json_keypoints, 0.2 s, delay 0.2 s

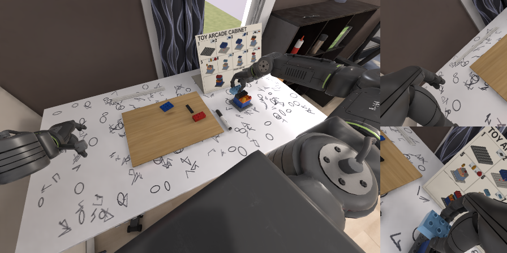R 455 -542 820, -2 1 -100, 100 -1 -2, 25, tips 13 20 104, 19 58 105, 7 58 105, -8 34 48, -18 34 44. L 478 121 904, 17 -3 -99, -97 17 -17, 81, tips 12 8 104, 20 -86 105, 5 -87 105, -9 -34 55, -18 -33 50. Base. Head -33 55. Camera 113 -41 1286, 48 -32 -82, -55 -84 0
{"right": {"points": [457.4, -543.1, 940.4, 432.8, -541.6, 820.8, 477.8, -542.2, 820.0], "thumb": [13.1, 20.1, 104.1], "index": [19.0, 57.7, 105.0], "middle": [6.6, 57.7, 105.0], "ring": [-8.3, 34.4, 47.8], "little": [-18.0, 33.7, 43.6]}, "left": {"points": [457.5, 124.9, 1022.3, 429.0, 129.6, 895.4, 526.7, 112.8, 912.8], "thumb": [12.5, 7.7, 104.1], "index": [20.2, -86.2, 105.3], "middle": [5.1, -86.6, 105.5], "ring": [-8.6, -33.8, 55.3], "little": [-18.2, -33.2, 50.0]}, "base": [0.0, 0.0, 0.000], "head": [-0.578, 0.953]}

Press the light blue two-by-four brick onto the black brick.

{"right": {"points": [449.2, -588.9, 931.8, 431.9, -588.0, 812.0, 462.5, -588.4, 811.5], "thumb": [17.6, 58.0, 85.4], "index": [17.1, 37.0, 97.1], "middle": [4.4, 37.0, 95.1], "ring": [-8.3, 34.5, 47.5], "little": [-17.7, 33.7, 43.6]}, "left": {"points": [457.3, 125.2, 1022.5, 428.8, 129.8, 895.7, 526.5, 113.0, 913.0], "thumb": [12.5, 7.9, 104.5], "index": [20.1, -85.4, 105.5], "middle": [5.1, -87.0, 105.4], "ring": [-8.6, -34.0, 55.1], "little": [-18.1, -33.2, 50.1]}, "base": [-0.1, 0.0, 0.000]}
